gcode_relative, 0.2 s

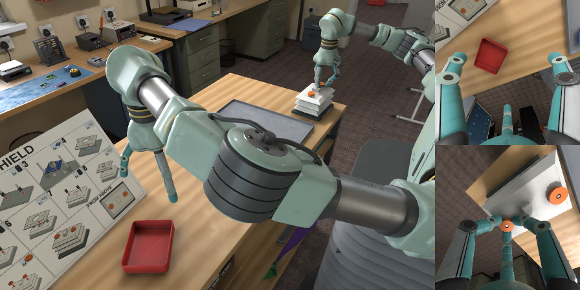R 444 -481 105, 0 0 -100, 95 30 0, 22, tips 0 -20 147, 15 9 147, -18 9 147. L 579 328 220, 0 0 -100, 0 -100 0, 142, tips 0 82 147, 71 -41 147, -71 -41 147. Base. Camera 207 631 655, 45 -64 -62, -84 -54 -5

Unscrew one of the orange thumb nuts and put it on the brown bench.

T1 G91 G1 X0.1 Y-0.4 Z-0.1 A-0.1 B-0.4 C25.5 S4.9
T1 M100 (thumb) 0.0 8.1 -3.2
T1 M100 (index) -9.2 -5.5 -3.9
T1 M100 (middle) 9.5 -5.5 -4.6
